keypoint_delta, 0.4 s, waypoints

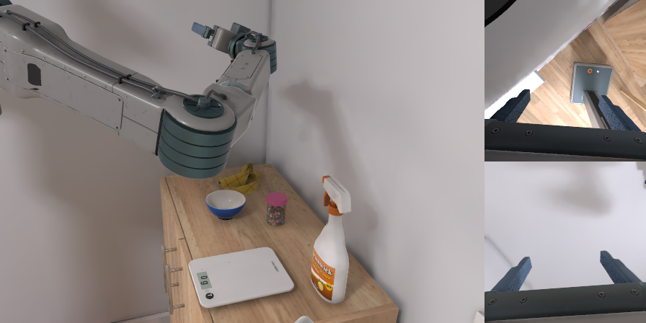R -60 153 1090, -47 -7 88, -80 -38 -46, 110. L -808 239 1228, 0 100 0, 89 0 -46, 110. Camera 678, 0 41 91, 100 -1 0

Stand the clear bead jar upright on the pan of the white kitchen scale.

R552600490626553461667453593 L500500500
